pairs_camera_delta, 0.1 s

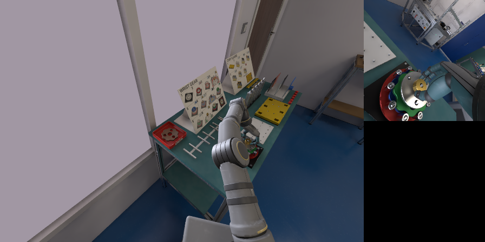R 350 102 757, 0 72 69, 78 43 -45, 25, tips 11 20 104, 20 57 105, 5 58 105. Base. Camera 1481, 0 -73 -68

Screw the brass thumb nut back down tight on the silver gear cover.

position x=-2 y=+1 z=+0 rotation rx=-0.5 ry=+1.1 rz=+1.2 grip=-15 thumb thumb_x=+4 thumb_y=+16 thumb_z=-4 index index_x=-1 index_y=-9 index_z=-2 middle middle_x=+1 middle_y=-6 middle_z=-2 | base forward=+0 left=+0 turn_left=+0.0
